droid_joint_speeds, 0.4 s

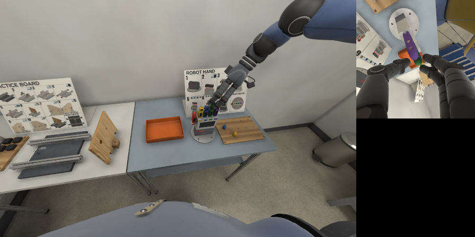R joints 119 54 -107 126 -56 35 8, 575 -122 249, -18 50 -85, -94 17 30, 25, tips 0 -24 177, 15 26 178, -15 21 178. Torso joints 581. Base. Camera 133 1 614, 66 7 -75, 9 -100 0

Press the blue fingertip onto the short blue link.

[0.25, -0.08, -0.06, -0.11, -0.27, 0.29, -0.47, 0.84, 0.000, 0.000, 0.000, 0.000, 0.000, 0.000, 0.000, 0.003, 0.000, -0.002, 0.000, 0.000, 0.000]
